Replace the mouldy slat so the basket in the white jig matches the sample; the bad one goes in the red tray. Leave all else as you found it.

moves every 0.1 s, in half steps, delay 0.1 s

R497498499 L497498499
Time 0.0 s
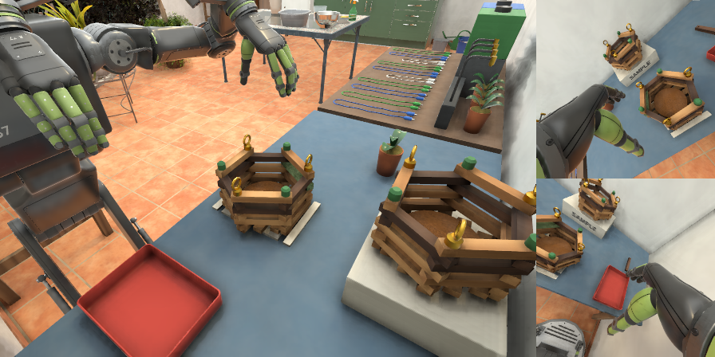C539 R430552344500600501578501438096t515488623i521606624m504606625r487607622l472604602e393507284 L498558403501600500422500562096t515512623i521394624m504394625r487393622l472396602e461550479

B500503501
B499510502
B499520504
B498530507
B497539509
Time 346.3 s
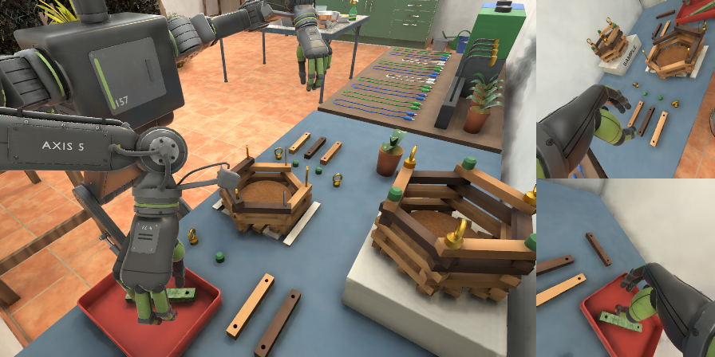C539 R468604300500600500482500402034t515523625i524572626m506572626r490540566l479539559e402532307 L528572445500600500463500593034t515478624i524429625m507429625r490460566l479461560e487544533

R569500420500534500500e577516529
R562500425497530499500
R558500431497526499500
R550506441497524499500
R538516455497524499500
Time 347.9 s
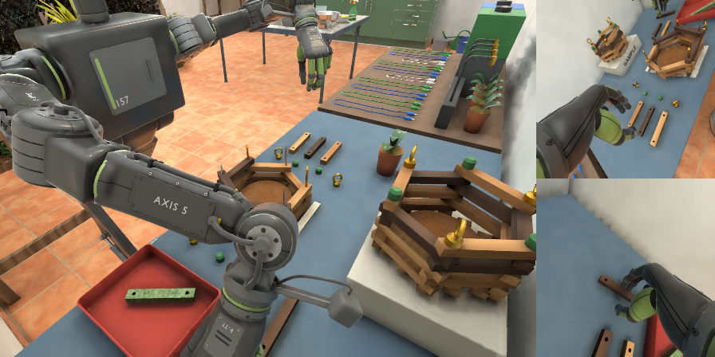C539 R490612276500600500446499416034t515523625i524572626m506572626r490540566l479539560e433549326 L528572445500600500463500593034t515478624i524429625m507429625r490460566l479461560e487544533

hold
R495496498
hold
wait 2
R497504486
R496510474500502500500
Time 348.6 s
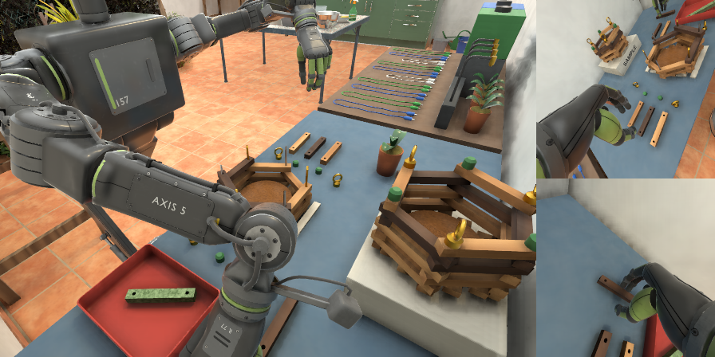C539 R490612274500600500446499416034t515523625i524572626m506572626r490540566l479539560e434550326 L528572445500600500463500593034t515478624i524429625m507429625r490460566l479461560e487544533

R496516474
R497516482e544548560
R494508491499500498500e540542557
Re520522529
R497494499
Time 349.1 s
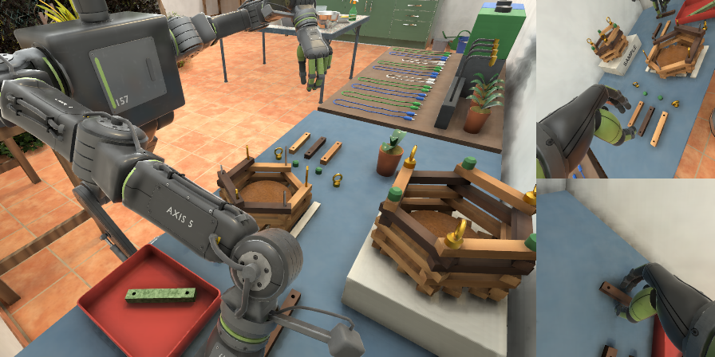C539 R490615270500600500445500416034t515523625i524572626m506572626r490540566l479539560e442559338 L528572445500600500463500593034t515478624i524429625m507429625r490460566l479461560e487543533

hold
hold
hold
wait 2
Re503494497
hold
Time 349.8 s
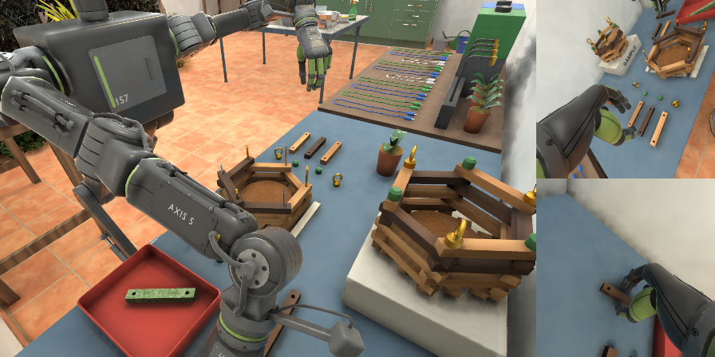C539 R489615270500600499445499416034t515523625i524572626m506572626r490540566l479539560e442559339 L528572445500600500463500593034t515478624i524429625m507429625r490460566l479461560e487543533

hold
hold
hold
R496484502502502499500e484480472
R496472502e479468459
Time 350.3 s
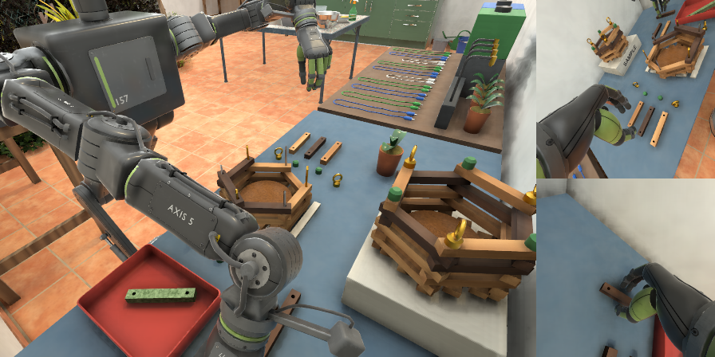C539 R490614270500600500445500417034t515523625i524572626m506572626r490540566l479539560e441557336 L528573445500600500463500593034t515478624i524429625m507429625r490460566l479461560e487543533

R494478500e488478475
hold
hold
hold
hold
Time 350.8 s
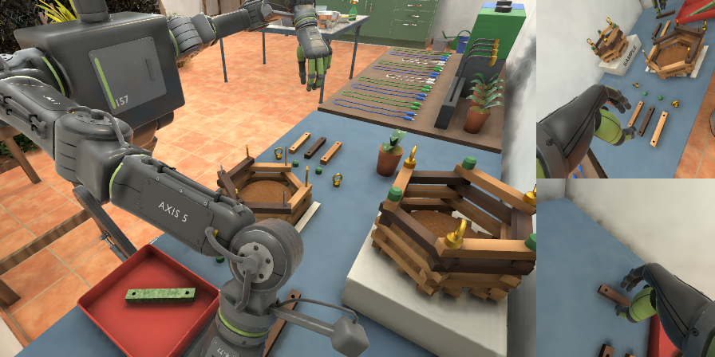C539 R490612270500600500444500417034t515523625i524572626m506572626r490540566l479539560e439554333 L528572445500600500463500593034t515478624i524429625m507429625r490460566l479461560e487543533

hold
hold
R493512499500498500500
R493526499t500506500i500494500m500494500
R493520499500498500500
Rt500505500i500494500m500494500
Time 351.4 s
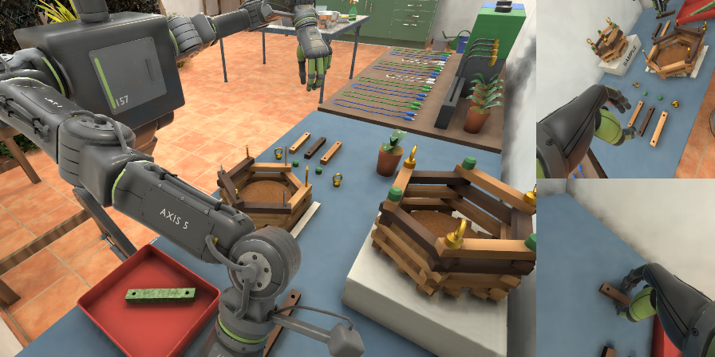C539 R489616270500600500445500416026t515527625i524567626m506567626r490540566l479539560e439557333 L528572445500600500463500593034t515478624i524429625m507429625r490460566l479461560e487543533

R496498500t500505500i500494500m500494500
Rt500505500i500494500m500494500
Rt500505500i500494500m500493500
Rt500505499i500494499m500493499
Rt500505500i500494500m500493499
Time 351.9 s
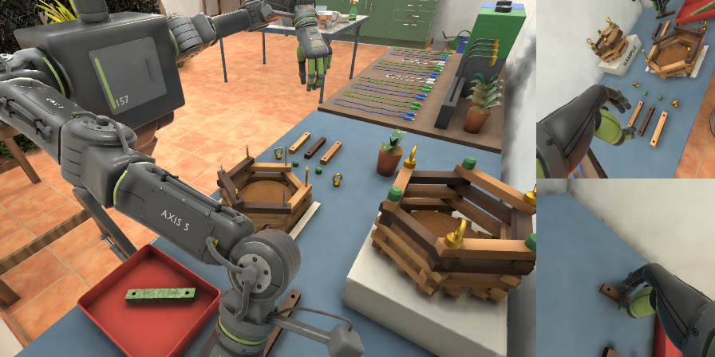C539 R489616269500600500446500416009t515534624i524558626m506558626r490540566l479539560e439557334 L528572445500600500463500593034t515478624i524429625m507429625r490460566l479461560e487543533

Rt500489500i500512500m500512499
Rt500487500i500515500m500516500
Rt500488500
R494496502
hold
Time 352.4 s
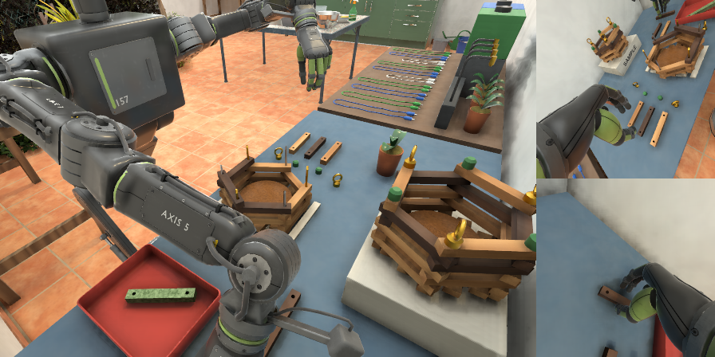C539 R489616270500600500446500416034t515523625i524571625m506571625r490540566l479539560e439556333 L528572445500600500463500593034t515478624i524429625m507429625r490460566l479461560e487543533

hold
hold
R496498502t500501500
R496494502
R498486501
R499480503
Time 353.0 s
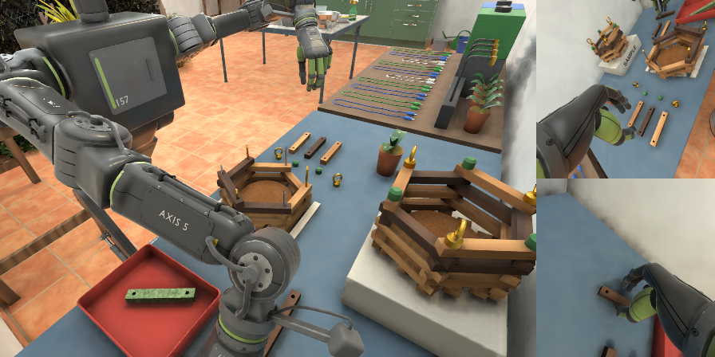C539 R489614269500600500446500416034t515523625i524571625m506571625r490540566l479539560e439556333 L528572445500600500463500593034t515478624i524429625m507429625r490460566l479461560e487543533

R500480504
R499484503
R496492502
hold
hold
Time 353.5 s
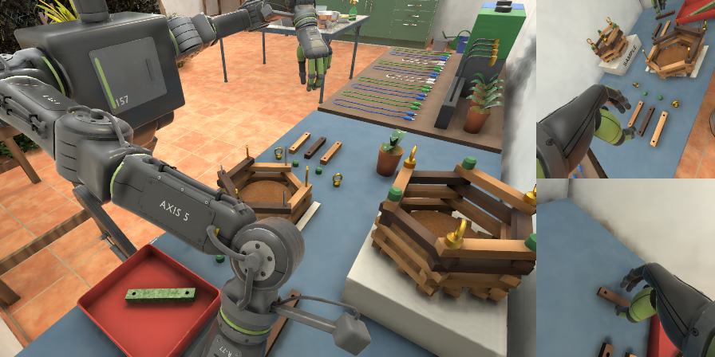C539 R490611270500600500446500416034t515523625i524571625m506571625r490540566l479539560e439554333 L528572445500600500463500593034t515478624i524429625m507429625r490460566l479461560e487543533

hold
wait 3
R496514502500496500500
R497530503500490500500t500506500i500495500m500495500
R497534503
R496526500t500506500i500494500m500495500
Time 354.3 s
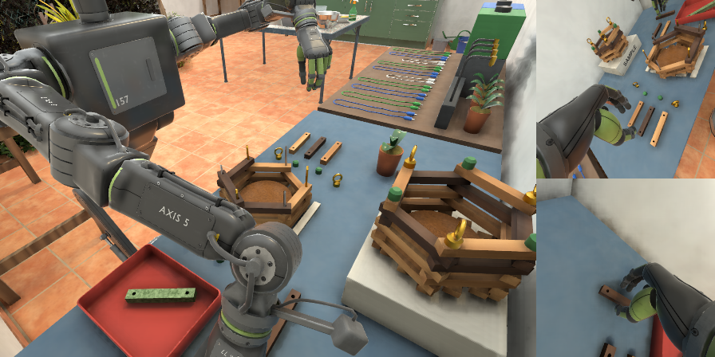C539 R490616270499600500449500414028t515526625i524569626m506569626r490540566l479539560e437556331 L528572445500600500463500593034t515478624i524429625m507429625r490460566l479461560e487543533

R496514502t500505500i500494500m500495500
Rt499505500i500494500m500495500
R496498500t499505500i500494500m500495500
R496498500t500501500i500498500m500494500
Rt501504499i499498499m500498499
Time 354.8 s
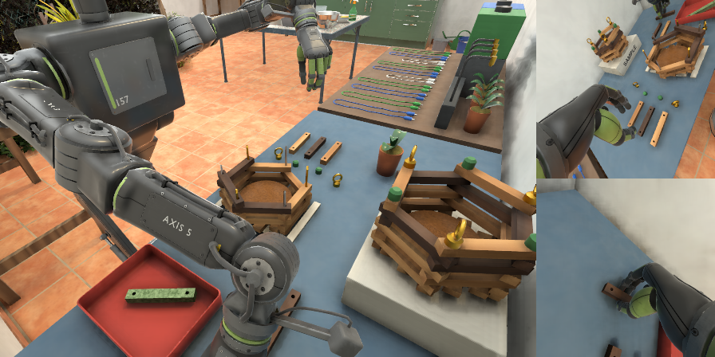C539 R490619270500600500449500414016t515531625i524561626m506562626r490540566l479539560e438558332 L528572445500600500463500593034t515478624i524429625m507429625r490460566l479461560e487543533

Rt501509497i499496498m500497498r500500498l500500499
Rt501513496i499495498m500497497r500500497l501500497
Rm500496498r500500497
Ri499494499m500495498r500500497l501501497
Rt501510497r500500497
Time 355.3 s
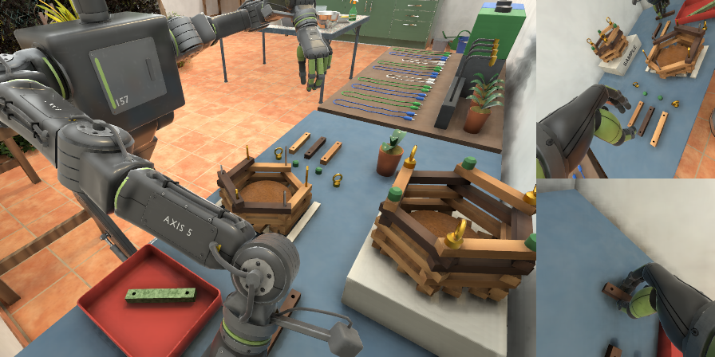C539 R490619270500600500449500414014t515533624i524561625m506562625r490540563l479539557e438558333 L528572445500600500463500593034t515478624i524429625m507429625r490460566l479461560e487543533

Ri499494498r500500497l500500498
Rr500500497l500500498
R496488502
R496470502r500501497l500501498
R496460506500494500500
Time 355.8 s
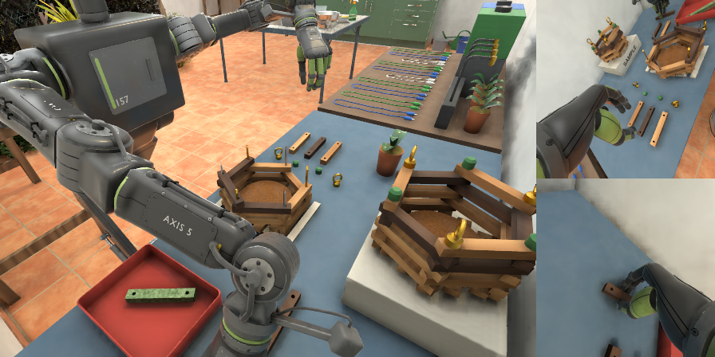C539 R491617270500600500449500414014t515533624i524561625m506562625r490540559l479540554e437555331 L528572445500600500463500593034t515478624i524429625m507429625r490460566l479461560e487543533

R496462517500486500500
R495466526500480500500r500501499l500501498e455448453 Le502500499
R500462537502470499500e454446460
R502452553502458499500e450440462
R502446564502450499500r499501499
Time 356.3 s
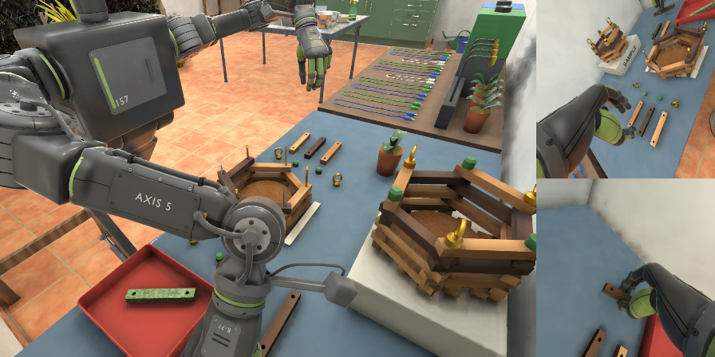C539 R491607277500600500468500405014t515533624i524561625m506562625r490542556l478542551e424540318 L528573445500600500463500593034t515478624i524429625m507429625r490460566l479461560e487544533

R503440572502442499500
R506438578503438501500
R507438581501436502500
R508444583502434499500
R509452587502434499500e467470492
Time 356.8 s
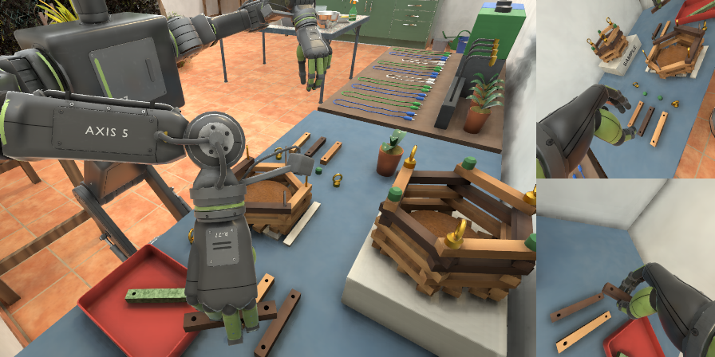C539 R493591298500600500524500403014t515533624i524561625m506562625r490542556l478542551e410528312 L528572445500600500463500593034t515478624i524429625m507429625r490460566l479461560e487544533

R509462591502434499500e477476496
R511476597503436501500e487486499
R512488599503438501500e496494500
R513494601502438499500e503498501
R510496599502438499500
